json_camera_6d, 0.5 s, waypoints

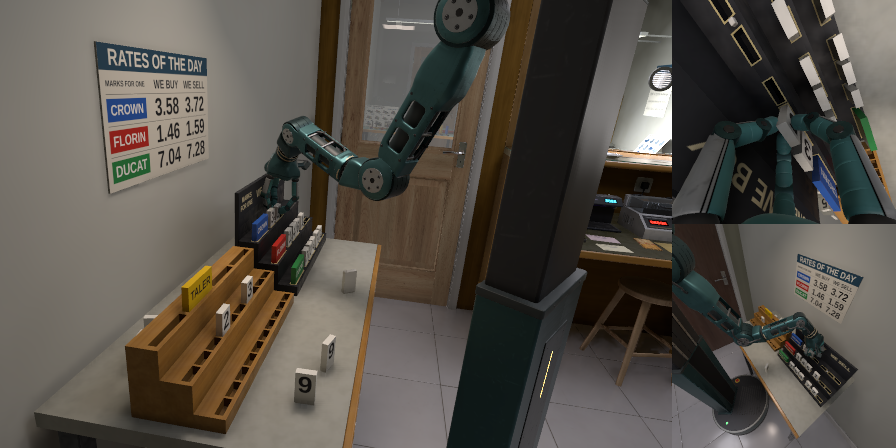R -169 -47 1193, -23 91 36, 34 42 -84, 13, tips 0 -14 150, 16 9 152, -11 6 150. Base. Camera 503, 7 -95 -31
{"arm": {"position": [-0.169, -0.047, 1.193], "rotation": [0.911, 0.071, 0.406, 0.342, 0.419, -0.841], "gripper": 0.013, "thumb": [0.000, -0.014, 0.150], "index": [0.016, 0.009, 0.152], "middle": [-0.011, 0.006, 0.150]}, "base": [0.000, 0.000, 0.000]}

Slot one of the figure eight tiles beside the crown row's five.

{"arm": {"position": [-0.163, -0.069, 1.180], "rotation": [0.933, 0.151, 0.326, 0.243, 0.404, -0.882], "gripper": 0.034, "thumb": [0.000, -0.025, 0.152], "index": [0.022, 0.013, 0.152], "middle": [-0.023, 0.013, 0.152]}, "base": [0.000, 0.000, 0.001]}
